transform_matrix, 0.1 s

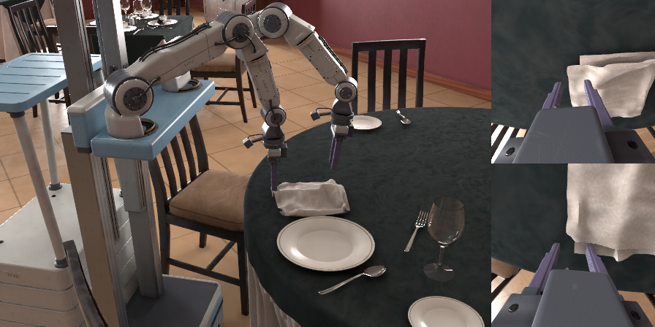R 590 125 16, -2 8 -100, 24 -97 -8, 46. L 773 174 78, -13 -3 -99, 24 -97 0, 38. Camera 914 -1396 839, -24 87 -44, 97 25 -4
right matrix: 0.970 0.242 -0.021 0.590 0.243 -0.967 0.078 0.125 -0.001 -0.081 -0.997 0.016; gripper: 0.046
left matrix: 0.963 0.239 -0.127 0.773 0.237 -0.971 -0.033 0.174 -0.131 0.002 -0.991 0.078; gripper: 0.038

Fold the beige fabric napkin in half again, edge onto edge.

right matrix: 0.970 0.242 -0.023 0.589 0.243 -0.967 0.081 0.137 -0.003 -0.084 -0.996 0.015
left matrix: 0.963 0.239 -0.127 0.773 0.237 -0.971 -0.033 0.174 -0.131 0.001 -0.991 0.078
